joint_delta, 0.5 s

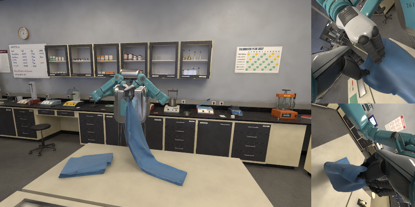R joints 84 3 -53 101 73 -86 -3, 377 108 584, 27 7 -96, 2 100 8, 1, tips 15 36 125, 22 52 126, 5 53 127. L joints 80 32 -42 96 99 -93 -30, 439 108 585, 13 -8 -99, 2 100 -8, 1, tips 15 -34 124, 23 -50 126, 7 -50 126. Torso joints 516. Base. Camera 1595 531 778, -97 -16 -18, -16 99 1

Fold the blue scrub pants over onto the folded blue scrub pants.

R487503497499495505493499t504533485i497479490m500487493 L480494509499487496492499t503471488i496520490m497512493 T552 B500500500
